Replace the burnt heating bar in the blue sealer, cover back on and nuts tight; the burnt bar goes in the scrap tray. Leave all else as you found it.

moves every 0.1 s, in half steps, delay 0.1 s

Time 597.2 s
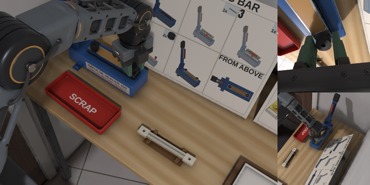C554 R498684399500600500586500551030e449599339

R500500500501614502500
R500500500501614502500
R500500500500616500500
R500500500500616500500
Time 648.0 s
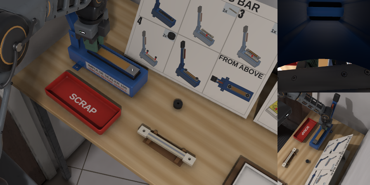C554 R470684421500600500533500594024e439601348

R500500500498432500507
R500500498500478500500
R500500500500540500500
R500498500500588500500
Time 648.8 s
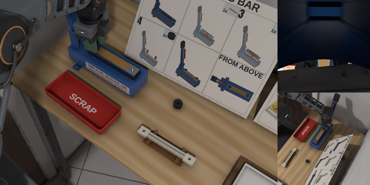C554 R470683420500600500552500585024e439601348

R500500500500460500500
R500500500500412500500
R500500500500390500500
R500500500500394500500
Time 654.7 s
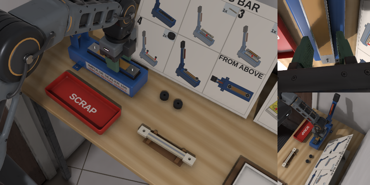C554 R488687407500600500560500580044e446600343

R500502500
hold
R500500500500500500478
hold
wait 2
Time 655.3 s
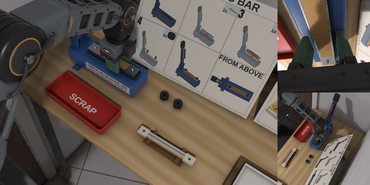C554 R488688407500600500560500580044e446600343

hold
hold
hold
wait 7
R500482500
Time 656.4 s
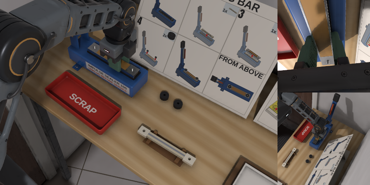C554 R488688407500600500560500580029e446600343

R503462497
R519448482
R536450461
R555456441
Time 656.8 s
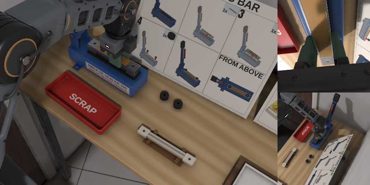C554 R489681405500600500560500580029e446598340

R564464429
R569476424
R572488423
R572506423
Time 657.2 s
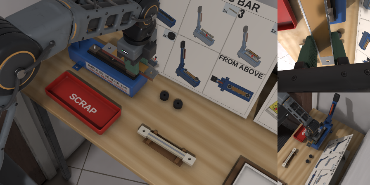C554 R502673391499600500560500580029e448595333

R569524424
R563546433
R555566443
R539582458
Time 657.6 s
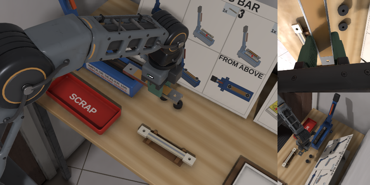C554 R516678376499600500560500580029e454596328

R525590473500500498500
R513582487
R506568493
R502548499
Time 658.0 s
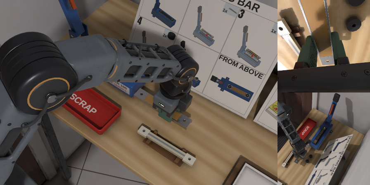C554 R523696369499600500560500580029e462602329

R500532500
R500520500
R500512500
R500506500
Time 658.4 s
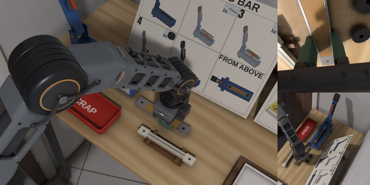C554 R523703369500600500560500580029e465604331

hold
hold
R498504500500500500514
R498504500500500500513
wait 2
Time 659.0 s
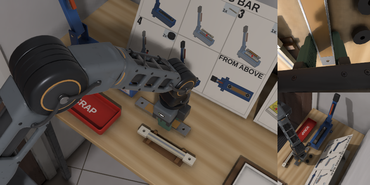C554 R523704369500600500560500580036e465605331

hold
hold
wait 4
R500482500
R497464503500500500488
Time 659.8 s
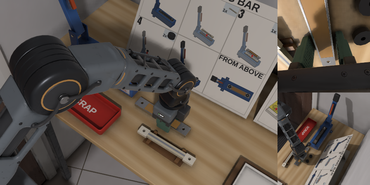C554 R523704369500600500560500580042e465605331

R483448519
R466444537
R450442554
R442444564
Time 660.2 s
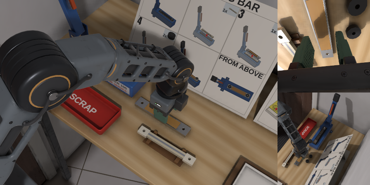C554 R519695373500600500560500580040e460601331

R436448569
R434454571
R431460572
R431466574
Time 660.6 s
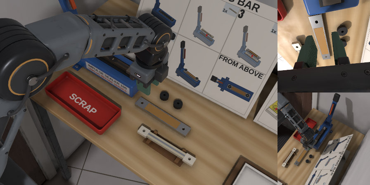C554 R506684387500600500560500580030e452597333

R431480576
R433496573
R450520554
R469536534
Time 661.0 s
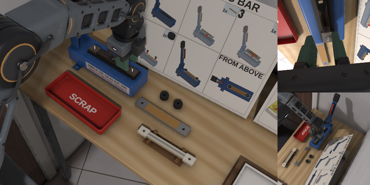C554 R492679402500600500560500580030e446597339

R486540515
R495530503
R500520498
R502514499
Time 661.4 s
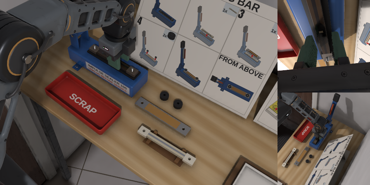C554 R488686407500600500560500580030e446600343

R502508500
R500502500
hold
R500500500500500500479
hold
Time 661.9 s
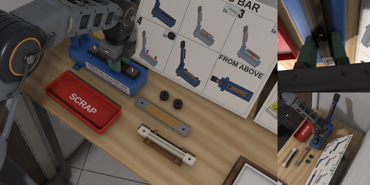C554 R488688407500600500560500580030e446600343

hold
hold
hold
hold
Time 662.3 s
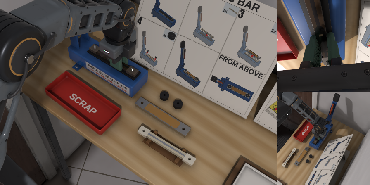C554 R488688407500600500560500580015e446600343

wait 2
R500490500500500500504
R500480500
R500468500
R497462497
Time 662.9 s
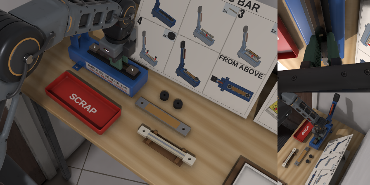C554 R488686407500600500560500580015e446600343

R483472477
R467488457
R457510440500502500500
R450524433
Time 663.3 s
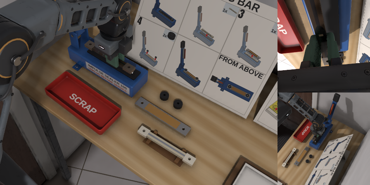C554 R484681402500600500560500580015e442596338

R447534430500504502500
R448534432
R455534440
R461530448498502500500
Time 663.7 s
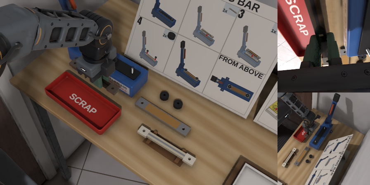C554 R474687388500600501562500578015e436590328

R470522460
R480516473500502500500
R489508485
hold
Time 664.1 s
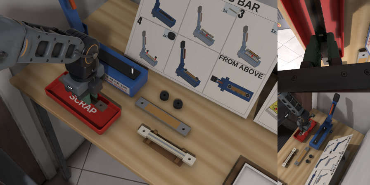C554 R467692379500600500563500578015e433587324

hold
hold
R500512500
R500526500
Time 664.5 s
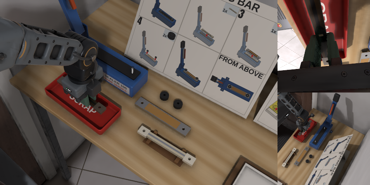C554 R466693379500600500563500578015e433587324

R502534500
R502536500
R500532500
R498526500
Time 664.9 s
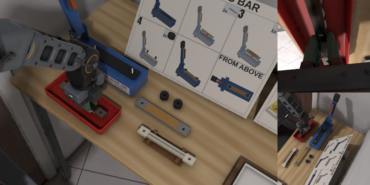C554 R467700379500600500563500578015e435589328

R500518500
R500512500
hold
hold
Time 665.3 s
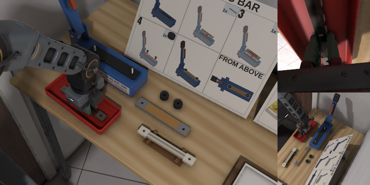C554 R467703379500600500563500578015e437590330

R500504500500500500515
hold
hold
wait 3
R500502500
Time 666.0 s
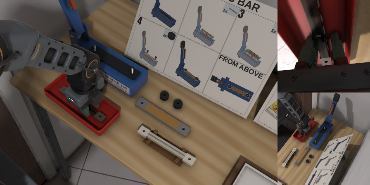C554 R467703379500600500563500578030e437590330

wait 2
R500492500
R500478500
R500462500
R505456497
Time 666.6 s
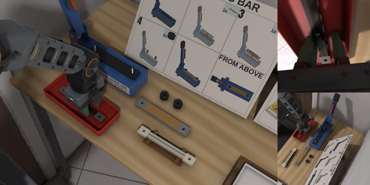C554 R467701379500600500563500578030e436590329

R528460484
R557470468500498502500
R579480455
R590490449498496500500
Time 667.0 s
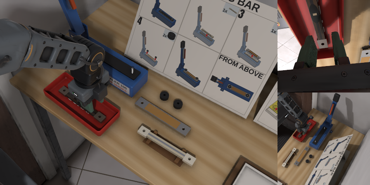C554 R472693376500600500563500578030e435588323

R593496446
R595498445500496498500
R595498445
R595500445498496500500
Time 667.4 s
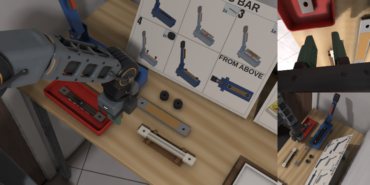C554 R491692365499600500561500580030e442589321

R595502446
R595504446499496498500
R588504449
R577504454500496500500
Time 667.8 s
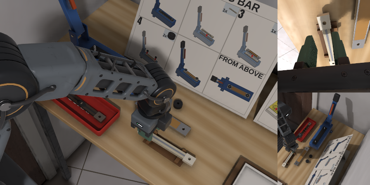C554 R511692353499600500559500581030e451592320

R559504467
R542502477
R521500489499500498500
R507500496
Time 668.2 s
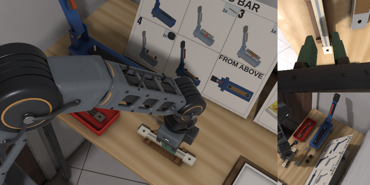C554 R524692346499600500557500582030e459596318

hold
R500500500
R500502500
R498514501
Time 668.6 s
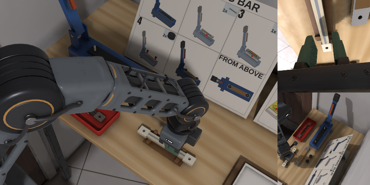C554 R525692345500600500557500582030e459596318

R497526503
R495532503
R496530501
R496526501
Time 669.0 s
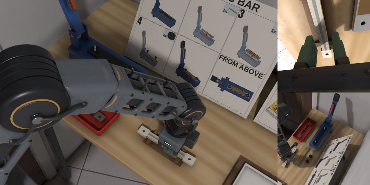C554 R524698345500600500557500582030e461597319

R500520502
hold
hold
hold
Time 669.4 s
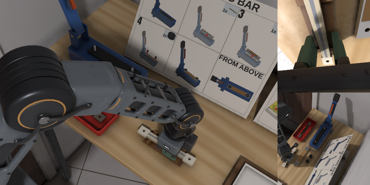C554 R524701346500600500557500582030e463599320

R500500500500500500478
hold
hold
hold
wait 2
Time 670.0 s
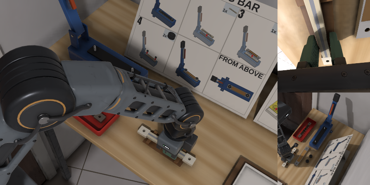C554 R524701346500600500557500582018e463599320

hold
hold
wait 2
R500482500
R497464503
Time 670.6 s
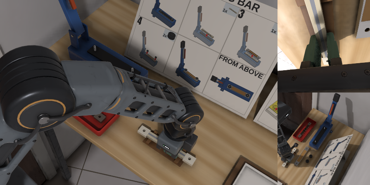C554 R524701346500600500557500582015e463599320

R484454525
R469454552
R455458576
R449462586500502500500
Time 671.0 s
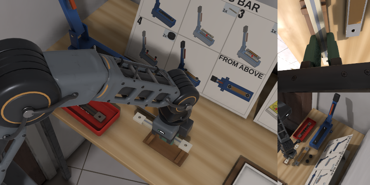C554 R520691353500600500557500582015e458595320

R446466590
R443468591502502500500
R443472593
R445474594
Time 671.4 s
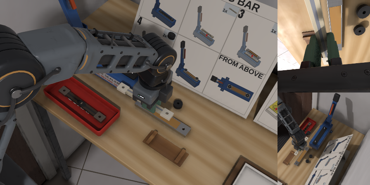C554 R508684372501600500559500581015e451593325

R445476594500502502500
R443478593
R443482593502502500500
R446486588
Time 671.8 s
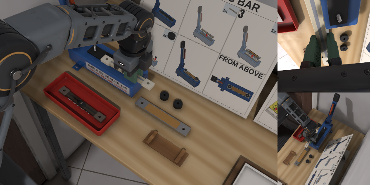C554 R497679392500600499559500580015e447594332

R455496576
R466508558
R482514533
R493514511
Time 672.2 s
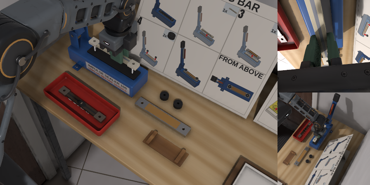C554 R488679406500600500560500580015e445598340

R500512500
R500510500
hold
hold
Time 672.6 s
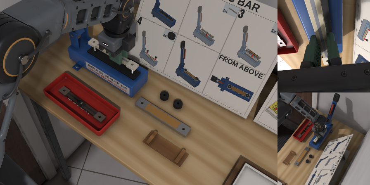C554 R488682407500600500560500580015e445599341

hold
R500502498
R500506498
R502510500
R502510500500502500500
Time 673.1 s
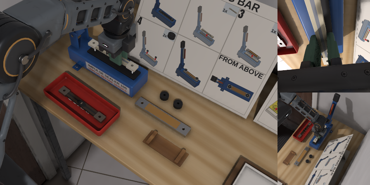C554 R488683407500600500560500580015e445599341

R500510500
R500510500
R500510500
R500510500
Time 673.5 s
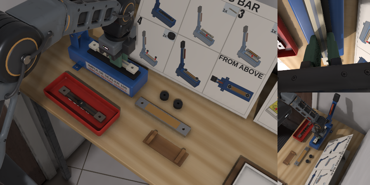C554 R488685407500600500560500580015e446599342

R500510500
R500510500
R500510500
R500510500
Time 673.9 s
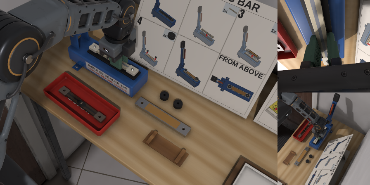C554 R488687407500600500560500580015e446600343

R500508500
hold
hold
R500504500500500502514
hold
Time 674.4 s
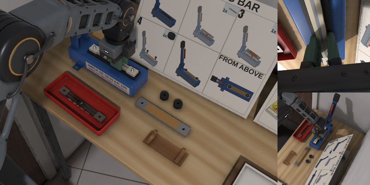C554 R488688407500600500560500580015e446600343

hold
hold
hold
hold
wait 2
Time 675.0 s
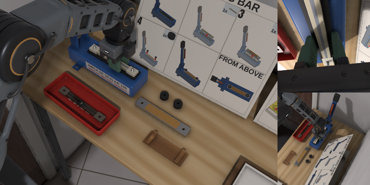C554 R488688407500600500560500580029e446601343

R500482500
R503466495500500500515
R520456478
R541464456
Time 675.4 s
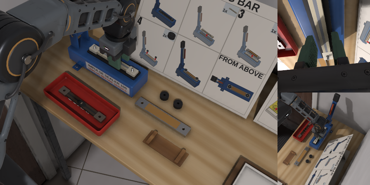C554 R488684406500600500560500580029e446600342

R560482438
R571502426
R574516421
R575522419
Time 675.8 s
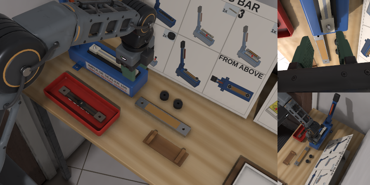C554 R501681393499600500560500580044e449597336

R574530421
R571534424
R565538433
R555538441
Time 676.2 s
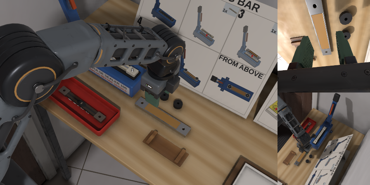C554 R516688376499600500560500580044e456598331

R539536458
R522532475
R511520490
hold
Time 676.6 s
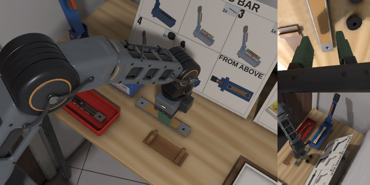C554 R523695368499600500560500580044e462601329

hold
R500498500
R500502500
R498512501
R495524503
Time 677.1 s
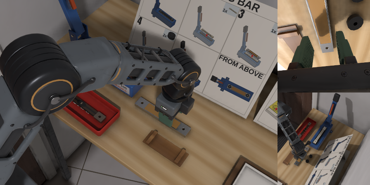C554 R524696368500600500560500580044e462602329

R495530503500500498500
R496530501
R498526501
R500520502
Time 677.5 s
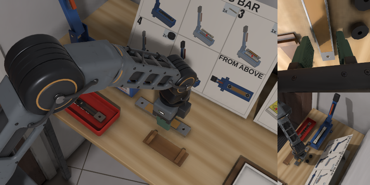C554 R523702369500600500560500580044e464603330

R500510500
hold
hold
R500500500500500500476
hold
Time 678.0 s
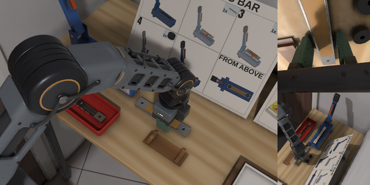C554 R523704369500600500560500580044e465604331

hold
hold
hold
hold
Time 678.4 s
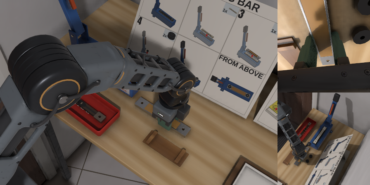C554 R523704369500600500560500580029e465604331

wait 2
R502482500
R500462500
R498436501
R492420506
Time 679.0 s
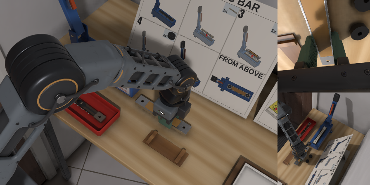C554 R523700369500600500560500580029e463603330

R484408517
R473408528
R460418546
R447434557
